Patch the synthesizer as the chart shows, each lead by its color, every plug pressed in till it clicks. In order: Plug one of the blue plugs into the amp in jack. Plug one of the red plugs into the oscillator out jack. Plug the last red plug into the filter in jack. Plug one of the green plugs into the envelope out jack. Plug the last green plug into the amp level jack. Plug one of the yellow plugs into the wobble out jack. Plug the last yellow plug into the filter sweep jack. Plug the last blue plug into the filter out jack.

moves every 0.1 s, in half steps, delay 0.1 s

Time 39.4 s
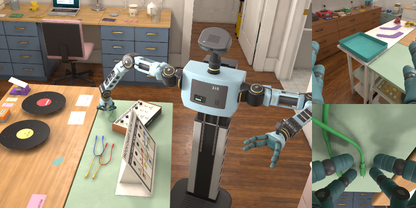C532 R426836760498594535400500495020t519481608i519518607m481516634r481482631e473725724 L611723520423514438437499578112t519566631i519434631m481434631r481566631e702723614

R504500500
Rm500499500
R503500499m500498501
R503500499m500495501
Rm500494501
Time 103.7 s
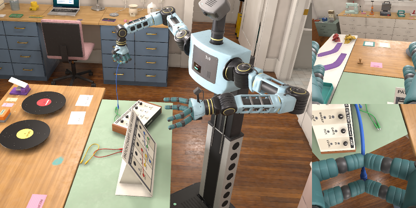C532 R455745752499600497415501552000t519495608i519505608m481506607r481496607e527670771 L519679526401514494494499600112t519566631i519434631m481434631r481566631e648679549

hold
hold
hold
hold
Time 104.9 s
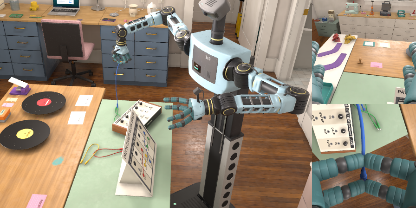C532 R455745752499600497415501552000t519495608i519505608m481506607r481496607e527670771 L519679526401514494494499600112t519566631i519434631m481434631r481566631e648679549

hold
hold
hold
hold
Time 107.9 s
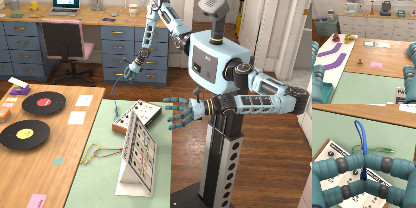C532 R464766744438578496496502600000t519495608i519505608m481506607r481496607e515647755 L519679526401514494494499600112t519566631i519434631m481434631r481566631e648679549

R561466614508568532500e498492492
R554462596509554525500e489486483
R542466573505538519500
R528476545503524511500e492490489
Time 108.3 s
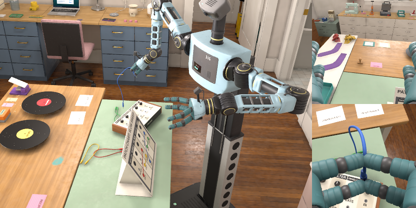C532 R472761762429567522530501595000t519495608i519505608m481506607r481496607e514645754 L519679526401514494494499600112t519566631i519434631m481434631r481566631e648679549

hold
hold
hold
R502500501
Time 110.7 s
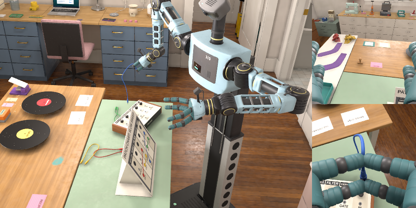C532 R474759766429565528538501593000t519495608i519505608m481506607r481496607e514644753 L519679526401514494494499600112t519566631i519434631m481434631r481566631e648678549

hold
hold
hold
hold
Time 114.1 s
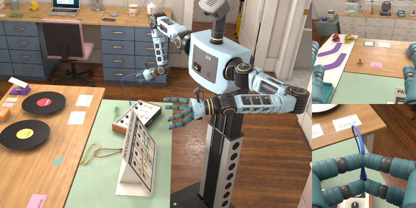C532 R479782768420545539544501590000t519495608i519506608m481506607r481496607e511682765 L519679526401514494494499600112t519566631i519434631m481434631r481566631e648678549

R524558477509504516500
R523550479507504516500
R519540483507504513500
R513524489
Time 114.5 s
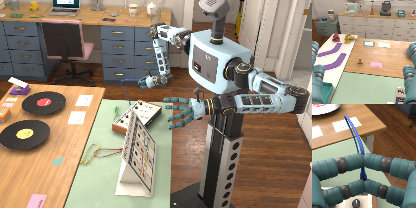C532 R482789765417537542546501589000t519495608i519506608m481506607r481496607e513696764 L519679526401514494494499600112t519566631i519434631m481434631r481566631e648678549

hold
hold
R502502501
hold
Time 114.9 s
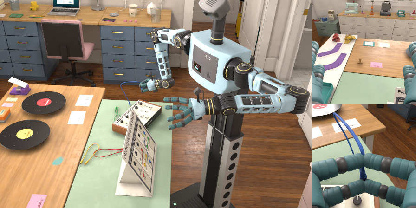C532 R483791764417534543547501589000t519495608i519506608m481506607r481496607e514699764 L519679526401514494494499600112t519566631i519434631m481434631r481566631e648678549

hold
hold
R506506497502500501500
R511514492503500504500
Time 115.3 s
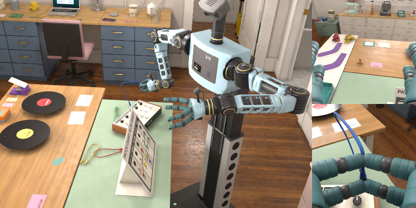C532 R483791764417534543547501588000t519495608i519506608m481506607r481496607e514699764 L519679526401514494494499600112t519566631i519434631m481434631r481566631e648678549

R518526485503500506500
R523534479504500509500
R525540475504500509500
R529544473504500509500
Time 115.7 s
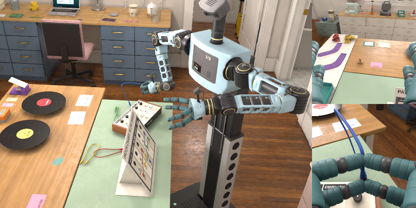C532 R485795762416531544546501589000t519495608i519506608m481506607r481496607e516707762 L519679526401514494494499600112t519566631i519434631m481434631r481566631e648678549

R530546471504500509500
R529544473506500510500
R525538475
R521530482504500505500
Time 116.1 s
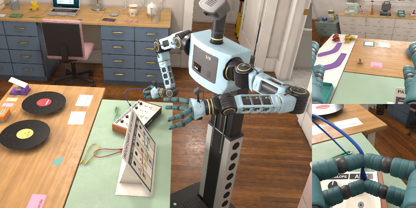C532 R489802758414525544546501589000t519495608i519506608m481506607r481496607e520717759 L519679526401514494494499600112t519566631i519434631m481434631r481566631e648678549

R514520487503500504500
hold
R504504497
hold
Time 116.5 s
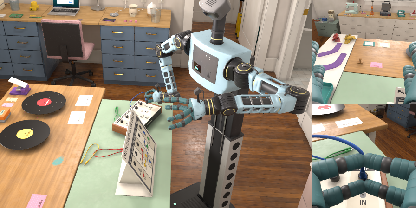C532 R491805755414523545546501589000t519495608i519506608m481506607r481496607e522721757 L519679526401514494494499600112t519566631i519434631m481434631r481566631e648678549

hold
hold
hold
R501500503
R501502503
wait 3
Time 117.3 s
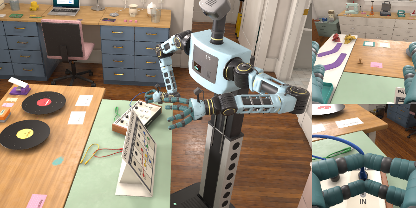C532 R491805756414523545546501589000t519495608i519506608m481506607r481496607e522721757 L519679526401514494494499600112t519566631i519434631m481434631r481566631e648678549

Rt500509494m500496501r500504501
Rm500498502r500502502
Rm500499503r500499503
Rm500500503r500499504
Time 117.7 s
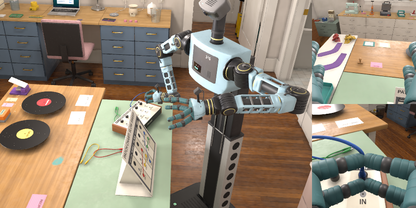C532 R492805756414523545546501589000t519495608i519506608m481507611r481494611e522721757 L519679526401514494494499600112t519566631i519434631m481434631r481566631e648678549

Rm500500503r500499503
Rm500501503r500499503
Rm500501503r500498503
Rm500502503r500498503
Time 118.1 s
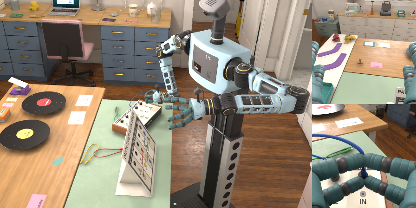C532 R491805756414523545546501589000t519495608i519506608m481508615r481492614e522721757 L519679526401514494494499600112t519566631i519434631m481434631r481566631e648678549

Rm500502503r500498503
Rm500503503r500498503
Rm500503503r500498503
Rm500503503r500497503
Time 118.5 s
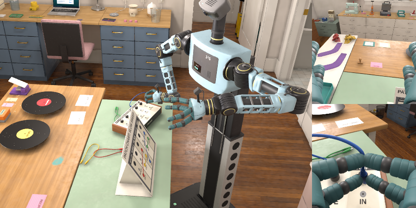C532 R491805756414523545546501589000t519495608i519506608m481511618r481490618e522721757 L519679526401514494494499600112t519566631i519434631m481434631r481566631e648678549

Rm500502503r500497503
Rm500502503r500497503
Rm500503503r500497503
Rm500503503r500497503
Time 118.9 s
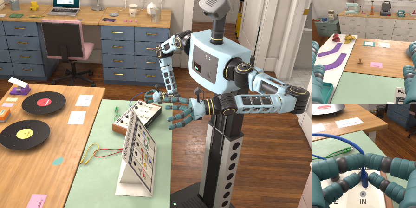C532 R491805756414523545546501589000t519495608i519506608m481514622r481486621e522721757 L519679526401514494494499600112t519566631i519434631m481434631r481566631e648678549

Rm500503503r500497503
Rm500503503r500497503
Rm500504503r500497503
R499504502m500504502r500497502
R499510502499500502500m500504502r500496502e512510502
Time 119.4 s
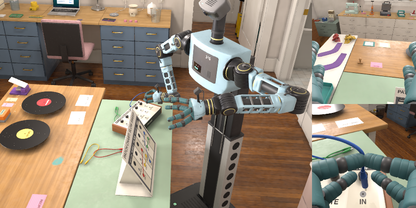C532 R491805756414523545546501589000t519495608i519506608m481519627r481481626e522721757 L519679526401514494494499600112t519566631i519434631m481434631r481566631e648678549

R497516501497500505500m500504502r500496502
R497522501496500507500m500503502r500497502
R496524503498500508500m500503502r500497502
R495526502498500508500m500503502r500497502
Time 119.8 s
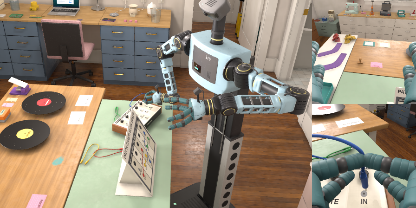C532 R491808756413521545546503589000t519495608i519506608m481523629r481478628e524724756 L519679526401514494494499600112t519566631i519434631m481434631r481566631e648679549

R495524502497500505500m500503502r500497502
R497520501497500505500r500497502
R499514502
hold
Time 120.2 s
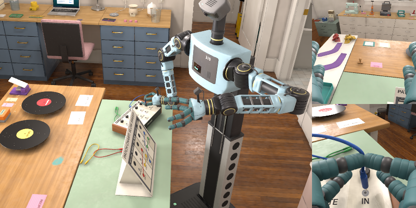C532 R490811756412519544546506589000t519495608i519506608m481526631r481474631e526727754 L519679526401514494494499600112t519566631i519434631m481434631r481566631e648679549

hold
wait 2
R500502500
R500504500
R501506498
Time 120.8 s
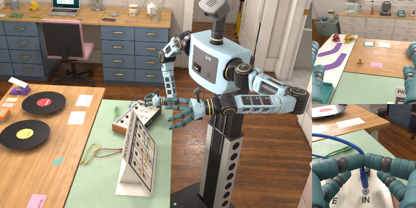C532 R490812756412518544546506589000t519495608i519506608m481527631r481473631e526728754 L519679526401514494494499600112t519566631i519434631m481434631r481566631e648679549

R503508499
R503510499
R502510501
R502510501
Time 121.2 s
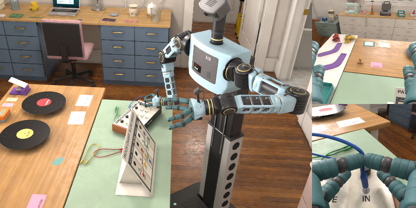C532 R490813755412518544546506589000t519495608i519506608m481527631r481473631e527729753 L519679526401514494494499600112t519566631i519434631m481434631r481566631e648679549

R502508501
hold
hold
hold
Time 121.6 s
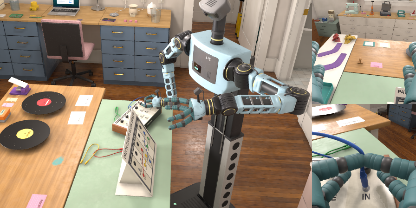C532 R490814755412518544546506589000t519495608i519506608m481527631r481473631e527730752 L519679525401514494494499600112t519566631i519434631m481434631r481566631e648679549

hold
hold
hold
hold
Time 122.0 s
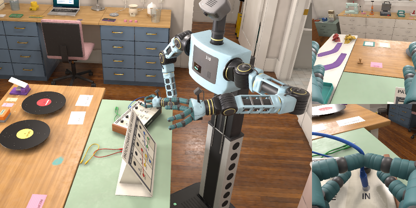C532 R490814755412518544546506589000t519495608i519506608m481527631r481473631e527730752 L519679525401514494494499600112t519566631i519434631m481434631r481566631e648679549

hold
hold
hold
hold
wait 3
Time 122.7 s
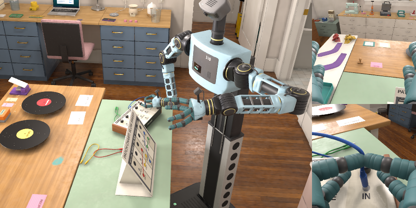C532 R490814755412518544546506589000t519495608i519506608m481527631r481473631e527730752 L519679525401514494494499600112t519566631i519434631m481434631r481566631e648679549

hold
hold
hold
hold
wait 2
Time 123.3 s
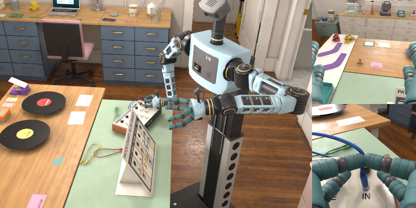C532 R490814755412518544546506589000t519495608i519506608m481527631r481473631e527730752 L519679525401514494494499600112t519566631i519434631m481434631r481566631e648679549

hold
hold
hold
hold
hold
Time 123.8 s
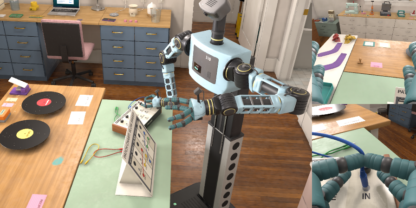C532 R490814755412518544546506589000t519495608i519506608m481527631r481473631e527730752 L519679525401514494494499600112t519566631i519434631m481434631r481566631e648679549

hold
hold
hold
hold
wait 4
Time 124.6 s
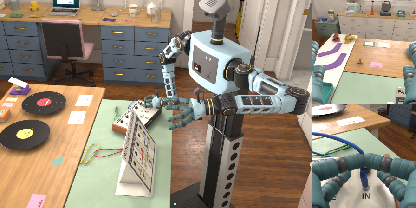C532 R490814755412518544546506589000t519495608i519506608m481527631r481473631e527730752 L519679525401514494494499600112t519566631i519434631m481434631r481566631e648679549

hold
hold
hold
hold
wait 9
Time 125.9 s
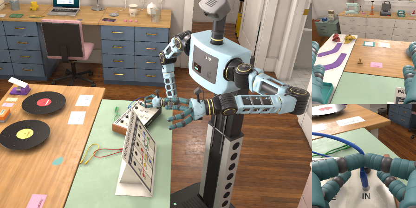C532 R490814755412518544546506589000t519495608i519506608m481527631r481473631e527730752 L519679525401514494494499600112t519566631i519434631m481434631r481566631e648679549

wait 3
R501502503497500496500
R502502501495500493500
R503502502493500484500
R503500502490500481500
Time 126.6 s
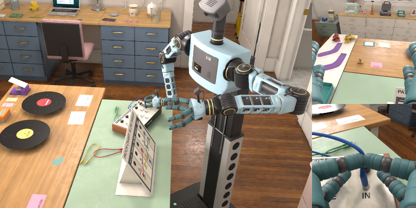C532 R490814755413522544546506588000t519495608i519506608m481527631r481473631e526728753 L519679525401514494494499600112t519566631i519434631m481434631r481566631e648679549

R505500503488500477500
R505500503486500476500
R503500502488500477500
R503500502492500482500
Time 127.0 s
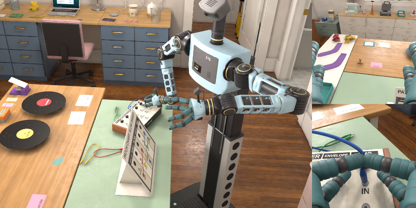C532 R491815755416535542547506588000t519495608i519506608m481527631r481473631e523722757 L519679526401514494494499600112t519566631i519434631m481434631r481566631e648679549

R503500502495500488500
hold
R502500501
hold
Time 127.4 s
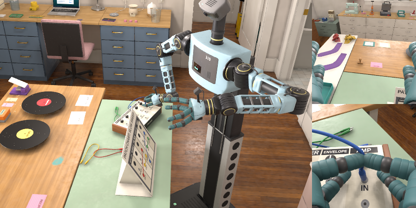C532 R491815755418540541547506588000t519495608i519506608m481527631r481473631e522720758 L519679526401514494494499600112t519566631i519434631m481434631r481566631e648679549

hold
Rm500493500r500507500
Rm500491499r500509499
Rm500491499r500509499
Rm500491499r500509499
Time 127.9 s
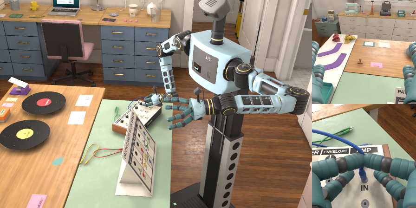C532 R491815755418540541547506588000t519495608i519506608m481519630r481481631e522720758 L519679526401514494494499600112t519566631i519434631m481434631r481566631e648679549

Rm500492499r500509499
Rm500492498r500509498
Rm500491498r500509498
Rm500492498r500509497
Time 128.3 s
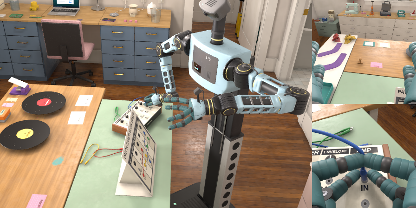C532 R491815755418540541547506588000t519495608i519506608m481511629r481488630e522720758 L519679525401514494494499600112t519566631i519434631m481434631r481566631e648679549

Rm500492498r500509497
Rm500491497
hold
hold
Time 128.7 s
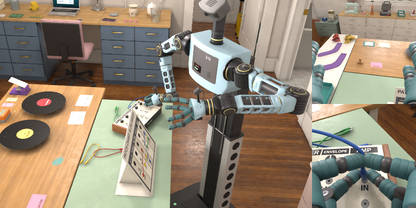C532 R492815755418540541547506588000t519495608i519506608m481510630r481489630e522720758 L519679526401514494494499600112t519566631i519434631m481434631r481566631e648679549

R499504502r500509496
R499508502
R500510500
R500510500
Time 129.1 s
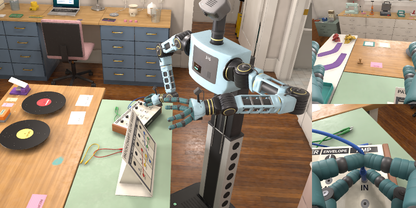C532 R491815755418540541547506588000t519495608i519506608m481510630r481489630e523720758 L519679525401514494494499600112t519566631i519434631m481434631r481566631e648679549

R500510500
R499512502
R499514502
R499516502
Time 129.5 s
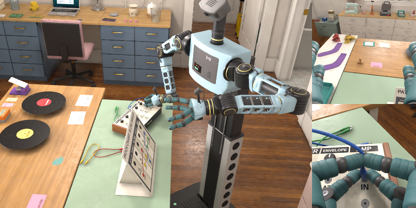C532 R491816755418540541547506588000t519495608i519506608m481510630r481489630e523721758 L520679525401514494494499600112t519566631i519434631m481434631r481566631e648679549

hold
R500510500
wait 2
R500508500
R500510500
hold
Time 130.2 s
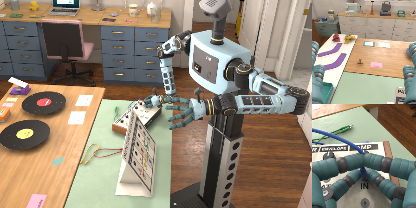C532 R491817755418540542547506588000t519495608i519506608m481510630r481489630e523722757 L519679525401514494494499600112t519566631i519434631m481434631r481566631e648679549

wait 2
R499506502
R499504502
R499502502
R500500500
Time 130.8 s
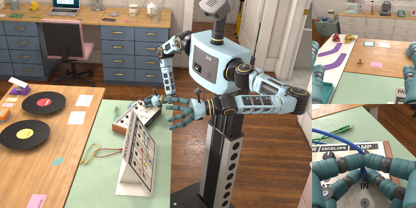C532 R491817755418540542547506588000t519495608i519506608m481510630r481489630e523722757 L520679525401514494494499600112t519566631i519434631m481434631r481566631e648679549

hold
hold
hold
hold
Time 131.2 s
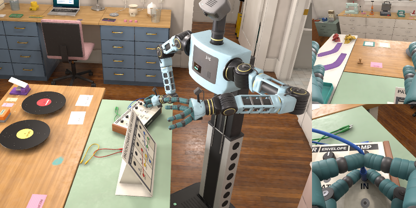C532 R491817755418540541547506588000t519495608i519506608m481510630r481489630e523722757 L519679526401514494494499600112t519566631i519434631m481434631r481566631e648679549

Rt500484501i500515501m500510484r500490483
Rt500471501i500525502m500519470r500481474
Rt500471501i500529501m500523475r500477476
Rt500489500i500515501m500511490r500490490
Rt500498500i500502500m500503502r500499500
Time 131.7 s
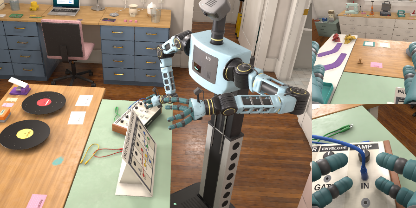C532 R491817755418540541547506588035t519474610i519526610m481522605r481477607e523722757 L519679526401514494494499600112t519566631i519434631m481434631r481566631e648679549

Rt500499501i500501501m500505506r500496505
hold
Rr500498502
hold
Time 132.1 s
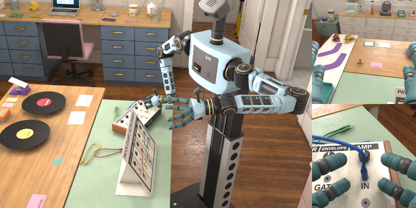C532 R491817755418540541547506588037t519474611i519527611m481527611r481474611e523722757 L519679526401514494494499600112t519566631i519434631m481434631r481566631e648679549

R501500503
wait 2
R513492493
R527482485
R543464476
R552446472
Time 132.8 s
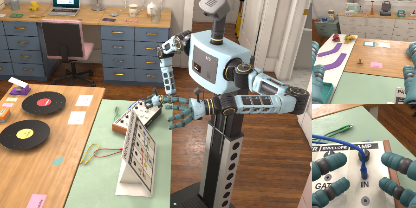C532 R493816754418540541547506588037t519474611i519527611m481527611r481474611e523721758 L519679526401514494494499600112t519566631i519434631m481434631r481566631e648679549

R545424477499498497500
R530408487499496493500
R515398497499492490500
R507392504499492490500
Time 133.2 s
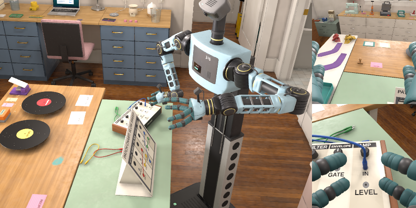C532 R500805751419543540547505588037t519474611i519527611m481527611r481474611e521712762 L519679526401514494494499600112t519566631i519434631m481434631r481566631e648679549

R504392505500490488500
R504392505500490488500
R503406504500492491500
R503424504499494493500
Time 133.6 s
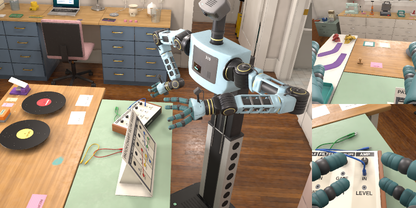C532 R501789751420548536542503591037t519474611i519527611m481527611r481474611e515696766 L519679526401514494494499600112t519566631i519434631m481434631r481566631e648679549

R501452503
R501474503
hold
hold
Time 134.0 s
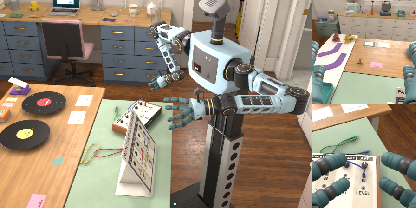C532 R501781751421551534541502591037t519474611i519527611m481527611r481474611e513690765 L519679525401514494494499600112t519566631i519434631m481434631r481566631e648679549

R502498501
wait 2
R497504496497498501500
R485512485490498501500
R468524466476494503500
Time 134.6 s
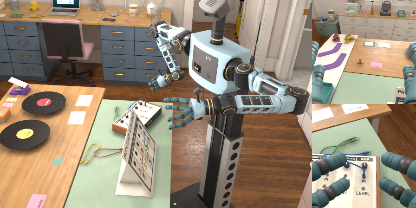C532 R500781751421551534540502591037t519474611i519527611m481527611r481474611e513690765 L519679526401514494494499600112t519566631i519434631m481434631r481566631e648679549

R447538443462490502500
R425548417448486503500
R404552389436480499500
R387550366427474496500
